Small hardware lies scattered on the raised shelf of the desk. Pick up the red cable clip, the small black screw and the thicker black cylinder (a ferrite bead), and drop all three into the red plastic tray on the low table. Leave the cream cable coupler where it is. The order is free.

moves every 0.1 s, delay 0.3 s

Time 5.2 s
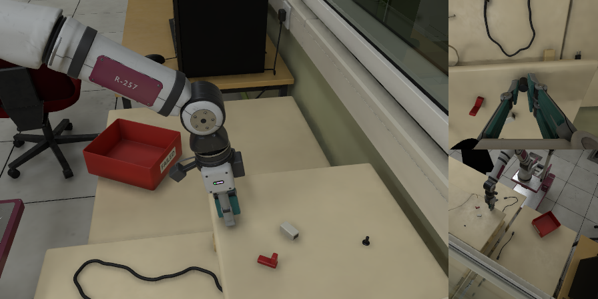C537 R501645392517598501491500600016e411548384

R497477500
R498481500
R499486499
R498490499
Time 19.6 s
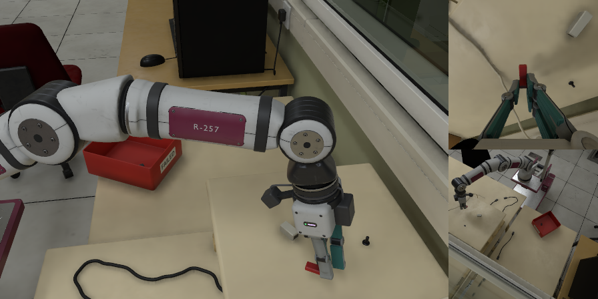C537 R540633353523597489542500591013e439578372

hold
R495497505
R490497512
R482497523500500500500
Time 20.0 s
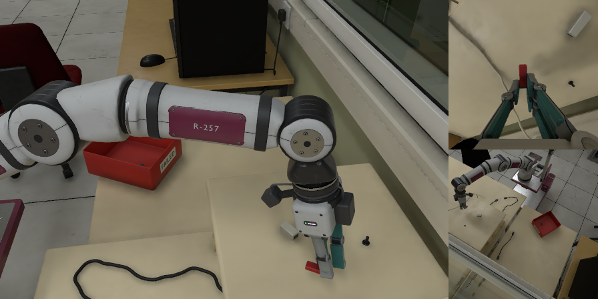C537 R540633353523597489542500591013e439578372

R474497533501500501500
R469496540501500502500
R467496543
R466497544501500502500
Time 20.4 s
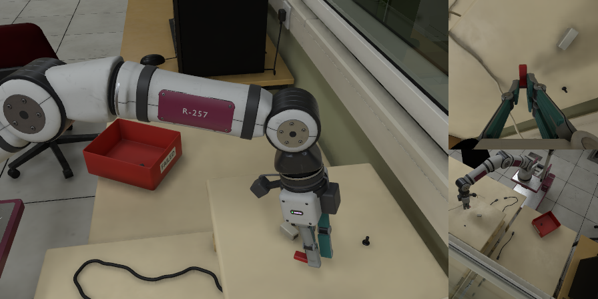C537 R535632360523597489542500591013e434571376

R466496544501500503500
R466496544501500503500
R466496544501500503500
R466496544501500502500
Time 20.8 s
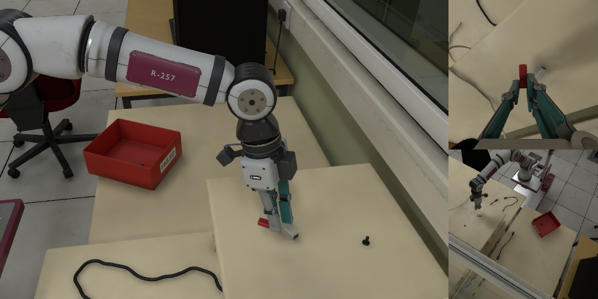C537 R520632378521597490542500591013e422557385

R466497544501500502500
R466496544501500502500
R466497543501500503500
R467497542
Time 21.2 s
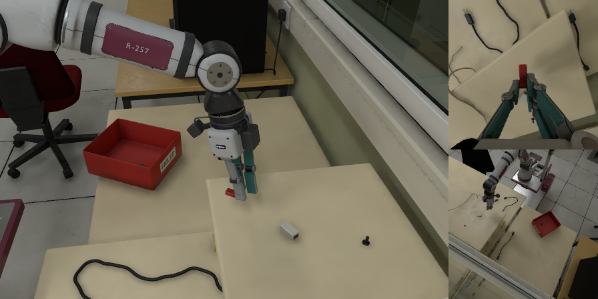C537 R506631397518598491542500591013e411549392

R467497544502500502500
R466496545502500502500
R466497544501500502500
R465497544501500502500
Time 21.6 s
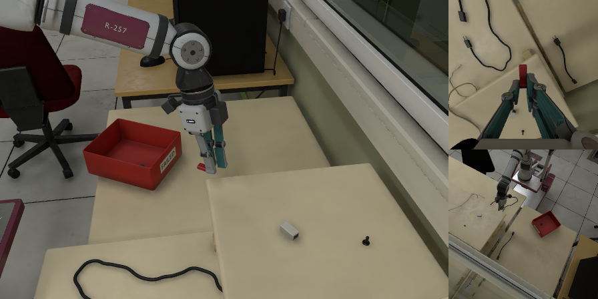C537 R491630416516598492542500591013e401544398

R466496544501500502500
R467497543501500502500
R467499543501500502500
R467502542501500502500
